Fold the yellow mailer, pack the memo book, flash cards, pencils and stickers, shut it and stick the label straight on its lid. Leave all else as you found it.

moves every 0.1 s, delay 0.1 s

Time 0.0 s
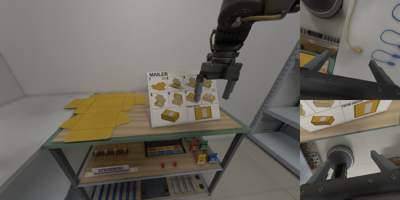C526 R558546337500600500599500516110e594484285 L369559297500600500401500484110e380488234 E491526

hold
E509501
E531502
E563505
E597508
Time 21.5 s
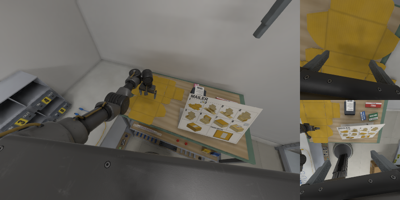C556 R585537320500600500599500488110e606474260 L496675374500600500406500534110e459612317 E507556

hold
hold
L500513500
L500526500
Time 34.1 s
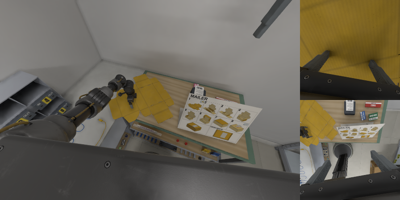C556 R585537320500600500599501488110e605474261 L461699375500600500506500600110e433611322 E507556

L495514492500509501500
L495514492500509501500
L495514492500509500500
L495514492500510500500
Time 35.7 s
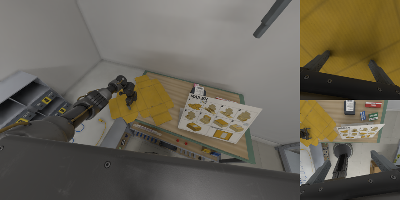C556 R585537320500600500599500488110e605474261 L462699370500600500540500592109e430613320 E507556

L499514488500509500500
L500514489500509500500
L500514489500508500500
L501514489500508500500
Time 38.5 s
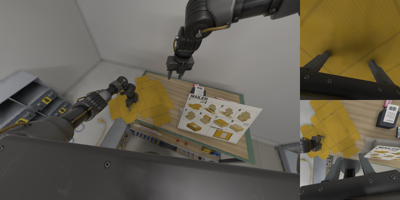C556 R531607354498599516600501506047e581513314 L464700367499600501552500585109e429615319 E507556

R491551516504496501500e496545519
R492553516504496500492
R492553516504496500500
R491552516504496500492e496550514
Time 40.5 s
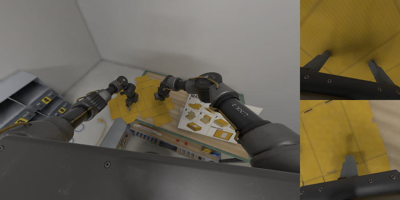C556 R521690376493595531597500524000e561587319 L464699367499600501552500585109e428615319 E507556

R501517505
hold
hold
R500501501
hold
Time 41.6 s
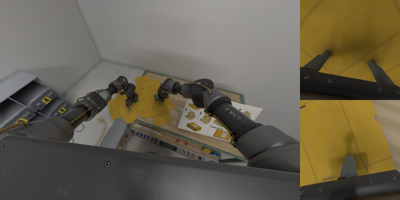C556 R521695378493595532597500523000e557591318 L464699367499600501552500585109e428615319 E507556

hold
R500502501
R500503500
R500505499
R500505499
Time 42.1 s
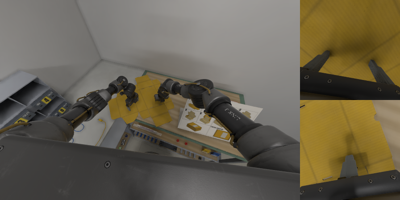C556 R521695378493595532597500523000e557592317 L464699367499600501552500585109e428615319 E507556

R500506500
R499505500500500501500
R499506500
R500505501
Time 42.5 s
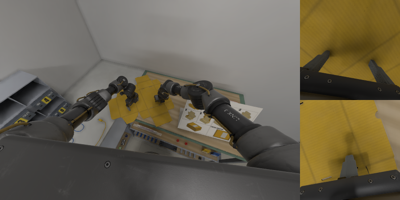C556 R521697377492594532597501523000e557593317 L464699367499600501552500585109e428615319 E507556

R499506501
R499505501
R500505500
R500501501 L500501501500500500500
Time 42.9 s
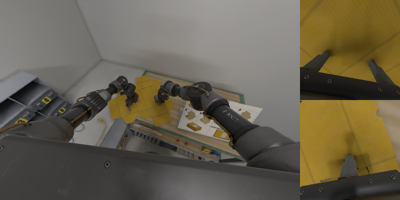C556 R521698377492594532597501523000e556594316 L464699367499600501552500585109e428615319 E507556

hold
hold
L499502499
hold
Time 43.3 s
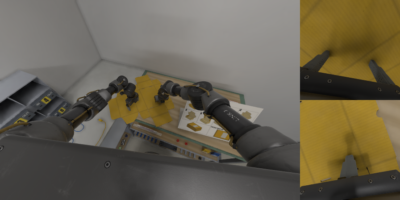C556 R521698377492595532597501523000e557594316 L464699367499600501552500585110e429614318 E507556

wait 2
R500503500 L499504499
R500505500 L499505499
R500507500 L499506499
R501507499 L499507499
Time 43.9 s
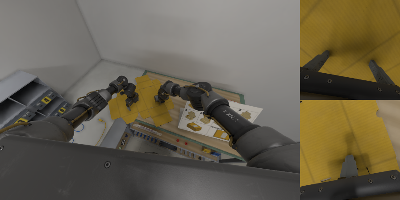C556 R521698377492594532597501523000e556595316 L464699367499600501552500585110e429614319 E507556

R501508495 L499507499500502500500
R502508491499501500500 L499508499500505500500
R502508486499502500500 L499508499500507500500
R502509484498502500500 L499508499500507500500
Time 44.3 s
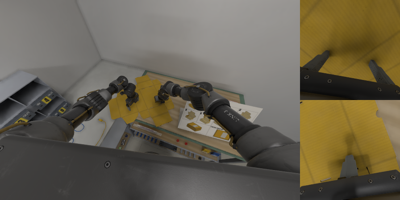C556 R521698377492594533597500523000e558594316 L464699367499600500553500585110e429614319 E507556

R502509484498502500500 L498508499500507500500
R501509483 L498507499500508500500
R501509482497502499500 L498507499500508500500
R501509482 L498507499500507500500
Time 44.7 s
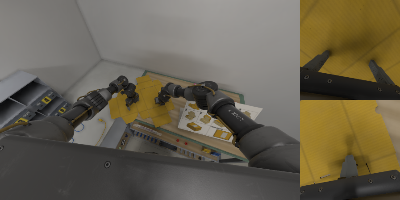C556 R522698372493594534598500520000e563594317 L464699367500600500560500580110e429614320 E507556

R501509481498502500500 L498507498501507501500
R501509482 L498507498501507501500
R500509482498501500500 L498508498500507500500
R500509482498501500500 L498508498500507500500
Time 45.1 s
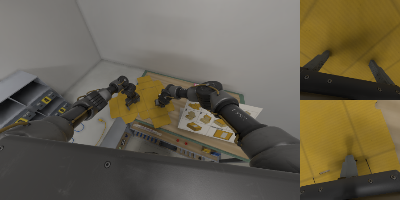C556 R522698366494594534598500517000e568594317 L464699367499600501567500575110e429614320 E507556

R499508483497502500500 L498507498500507500500
R499508481 L498507497500507500500
R499508482497501500500 L497507497500507500500
R499508481498501499500 L498507497501507501500
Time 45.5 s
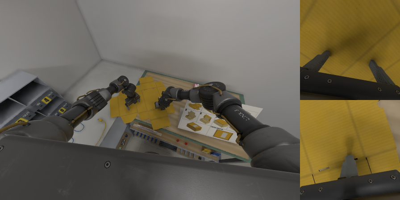C556 R522699362494594534599501515000e570594317 L465699366500600500572500569110e428613320 E507556

R499508482498502499500 L498507497501507500500
R499508481 L498508496500506500500
R498509480497502500500 L498508496500506500500
R498509480 L498508496500507500500
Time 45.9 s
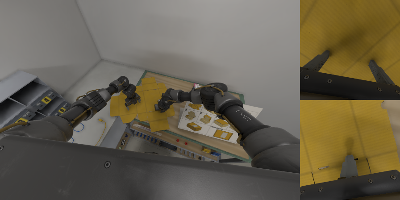C556 R522699356495594535599500513000e573595316 L465699365500600500578500563110e428614319 E507556

R498509479497501500500 L498507496500507500500
R498509480498501500500 L498507496500507500500
R498508481497502500500 L498508496500506500500
R497508480 L498507496500506500500
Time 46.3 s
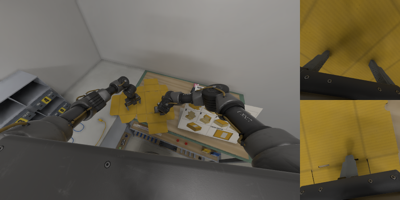C556 R521699350496594535599501510000e574597315 L465699364500600500583500556110e427614319 E507556

R496508480497501500500 L497507496500506500500
R496508479497501500500 L498507496501507500500
R496508479497502500500 L498507495500507500500
R496508480 L498507495500506500500
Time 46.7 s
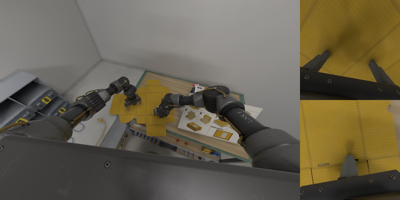C556 R520699345497594535600501508000e575598314 L465699362500600501587500549110e426614319 E507556

R495508479497501500500 L498507495500506500500
R495508480497501500500 L498507494501506500500
R495508479497501500500 L499507494500507500500
R495507480497501500500 L498507494500506500500
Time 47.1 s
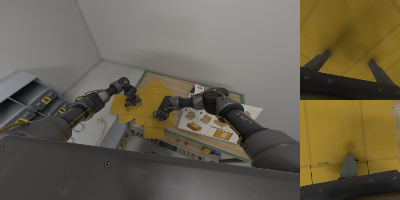C556 R519699339498594535600500506000e574600313 L465699361500600501591500542109e425615318 E507556

R496507484
hold
hold
L498507499500501500500
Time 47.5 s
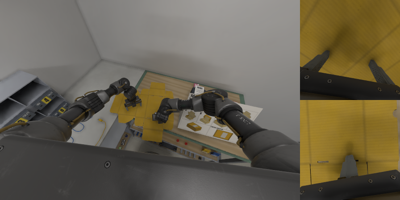C556 R518699335498594534600500504000e574601313 L466699360500600501592500538109e424615318 E507556

R497508492498500500500 L498508498500502500500
R496508489498501500500 L498508498500504500500
R495508486 L498508497500505500500
R495509486497501501500 L498509497500505500500
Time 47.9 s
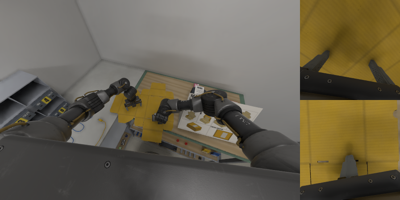C556 R517699334499594535600500503000e573602312 L466699360500600501593500536110e424615318 E507556

R494509485 L498508497500505500500
R494509486497501501500 L498508498500505500500
R493508485 L498508498500505500500
R493508485 L498508498500505500500
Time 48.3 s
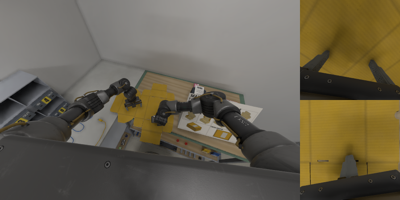C556 R516699330499594535600500501000e573604311 L466699359500600501595500530110e424615318 E507556

R493509485497500500500 L498509498500505500500
R494509486497501500500 L498508498500505500500
R494509485497501501500 L498508498500505500500
R494509485496501501500 L498508498500505500500
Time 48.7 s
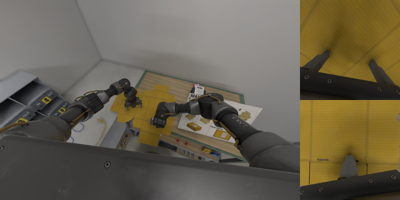C556 R514699327500594535600500499000e571606310 L466699358500600501597500525110e424615318 E507556

R494508485 L499509498500505500500
R494508485 L499508498500505500500
R493508485497501501500 L499508498500505500500
R494508486 L499509498500505500500
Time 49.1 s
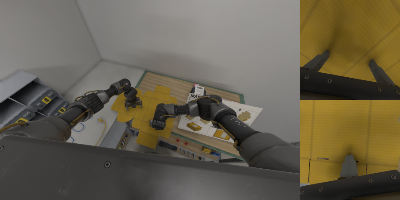C556 R513698323501594535600500498000e570607310 L467699358500600501598500519110e424615318 E507556

R494509486497501501500 L499509498500505500500
R494509486 L500509498500505500500
R493509486497501500500 L500508498500505500500
R493509486 L500508498500505500500
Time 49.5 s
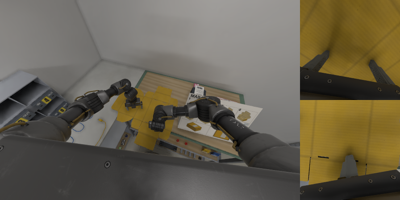C556 R512698320501594535600500496000e568609308 L467699357500600501599500514110e424615318 E507556

hold
R496509492497500501500
hold
hold
R499501493e505507495 L499505498
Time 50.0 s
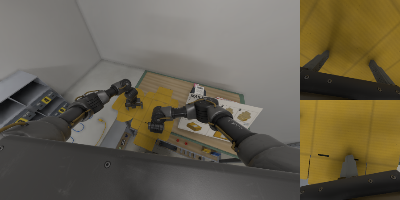C556 R511698319502594535600500496000e567610308 L468699357500600501599500511110e424615318 E507556

R500494491e510515488 L500502498
R503487492e513522481 L501498498
R506483495499500501500e514524478 L503495497500500500500e499496503
R510487493499501504500 L511494497500494500500
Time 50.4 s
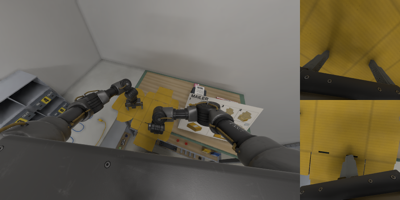C556 R512696315501595532600500496000e571614303 L468699356500600501599500511110e424615317 E507556

R514493491498503507500 L517496499500487500500
R515496491498503509500 L522499500500483500500
R515498490497503510500 L522500500500483500500
R515498489497503510500 L521500499500483500500
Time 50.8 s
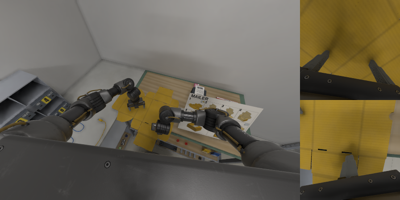C556 R517692312493595530599509493000e585619297 L475697356500600501596500527110e430614318 E507556

R515497489496503510500 L520500499500482500500
R515496489497503510500 L520500499500482500500
R515497489497503510500 L520500499500482500500
R514498488497503510500 L521500499500483500500
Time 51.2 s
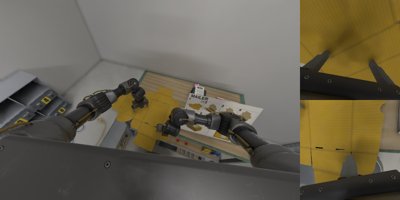C556 R522691308483595526597520489000e597619292 L482697356500600500588500547110e436615319 E507556

R514497489497503510500 L521499499500483500500
R514497488497503510500 L521500499500483500500
R514497489497503510500 L521500499500482500500
R515498489497503510500 L521500499500482500500
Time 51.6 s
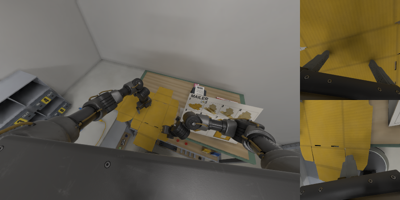C556 R528689303471593523593534483000e614618280 L491697355500600500573500568110e445615318 E507556

R516497490497503511500 L521500500500482500500
R515497490497503511500 L521500500500483500500
R515496490497503510500 L522500499500483500500
R515497489497503510500 L521499500500482500500
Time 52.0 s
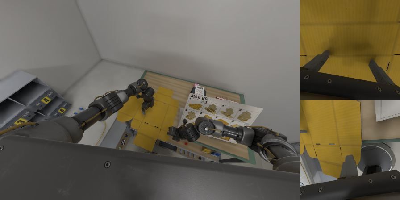C556 R534688299459589521586545477000e626616269 L499697355500600500555501584110e453613317 E507556

R515496490497503510500 L520500499500483499500
R515496489497503510500 L517503498501489499500
R514496490497503509500 L514507497501496500500
R509497494498502506500 L512509496
